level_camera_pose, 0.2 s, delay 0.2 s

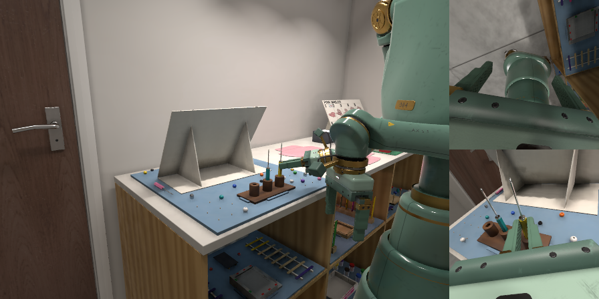R 197 249 845, -91 26 33, 34 0 94, 13. L 272 294 546, 0 100 0, -10 0 100, 110. Base. Camera 1142, 0 23 97, 100 0 0
R549562461409526533534500594013 L568574386500600500490500600110 B500500500

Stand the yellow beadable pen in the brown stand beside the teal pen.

R549564461409526533534500594009
